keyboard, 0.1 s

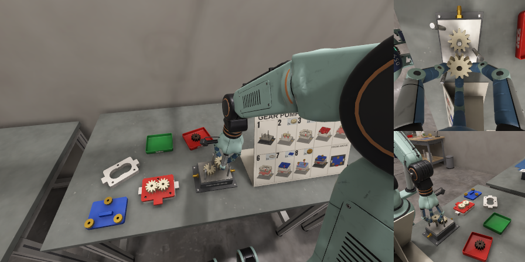R 109 509 356, -2 100 -1, 37 2 93, 32, tips 0 -31 146, 27 15 146, -9 5 146. Base. Camera 619, 0 70 71, 100 0 0

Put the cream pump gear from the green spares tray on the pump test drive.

> f8 x15
